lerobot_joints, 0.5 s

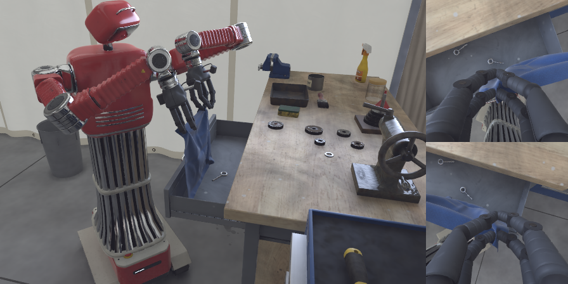R joints 93 4 -58 81 76 -100 100, 558 99 297, 17 31 -94, 89 -46 1, 0, tips 18 -4 147, 18 6 148, -18 6 148, -18 -10 148. L joints 136 56 -103 133 -81 93 6, 421 246 300, 32 14 -94, 39 -92 0, 0, tips 18 4 148, 18 -6 149, -18 -8 147, -18 6 147. Torso joints 330. Camera 1447 -352 744, -76 47 -45, 52 85 1
{"right_j1.pos": 93.4, "right_j2.pos": 3.7, "right_j3.pos": -58.4, "right_j4.pos": 81.2, "right_j5.pos": 75.7, "right_j6.pos": -100.0, "right_j7.pos": 99.5, "right_grip.pos": 0, "right_thumb_x.pos": 18.4, "right_thumb_y.pos": -3.5, "right_thumb_z.pos": 147.2, "right_index_x.pos": 18.4, "right_index_y.pos": 6.4, "right_index_z.pos": 148.0, "right_middle_x.pos": -18.4, "right_middle_y.pos": 6.1, "right_middle_z.pos": 147.7, "right_ring_x.pos": -18.4, "right_ring_y.pos": -9.9, "right_ring_z.pos": 147.7, "left_j1.pos": 136.3, "left_j2.pos": 56.4, "left_j3.pos": -102.5, "left_j4.pos": 132.8, "left_j5.pos": -81.3, "left_j6.pos": 93.4, "left_j7.pos": 6.4, "left_grip.pos": 0, "left_thumb_x.pos": 18.4, "left_thumb_y.pos": 4.0, "left_thumb_z.pos": 147.7, "left_index_x.pos": 18.4, "left_index_y.pos": -5.8, "left_index_z.pos": 148.7, "left_middle_x.pos": -18.4, "left_middle_y.pos": -8.3, "left_middle_z.pos": 147.2, "left_ring_x.pos": -18.4, "left_ring_y.pos": 6.1, "left_ring_z.pos": 147.4, "t1.pos": 330.3}

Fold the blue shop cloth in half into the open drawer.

{"right_j1.pos": 91.6, "right_j2.pos": 1.6, "right_j3.pos": -60.3, "right_j4.pos": 77.0, "right_j5.pos": 73.4, "right_j6.pos": -97.1, "right_j7.pos": 96.9, "right_grip.pos": 0, "right_thumb_x.pos": 18.4, "right_thumb_y.pos": 13.0, "right_thumb_z.pos": 138.4, "right_index_x.pos": 18.4, "right_index_y.pos": -18.5, "right_index_z.pos": 133.9, "right_middle_x.pos": -18.4, "right_middle_y.pos": -18.1, "right_middle_z.pos": 134.5, "right_ring_x.pos": -18.4, "right_ring_y.pos": 15.0, "right_ring_z.pos": 135.3, "left_j1.pos": 133.6, "left_j2.pos": 58.8, "left_j3.pos": -106.1, "left_j4.pos": 132.0, "left_j5.pos": -86.5, "left_j6.pos": 90.7, "left_j7.pos": 3.3, "left_grip.pos": 0, "left_thumb_x.pos": 18.4, "left_thumb_y.pos": -13.9, "left_thumb_z.pos": 137.8, "left_index_x.pos": 18.4, "left_index_y.pos": 22.3, "left_index_z.pos": 132.7, "left_middle_x.pos": -18.4, "left_middle_y.pos": 15.4, "left_middle_z.pos": 134.3, "left_ring_x.pos": -18.4, "left_ring_y.pos": -18.0, "left_ring_z.pos": 133.5, "t1.pos": 331.1}
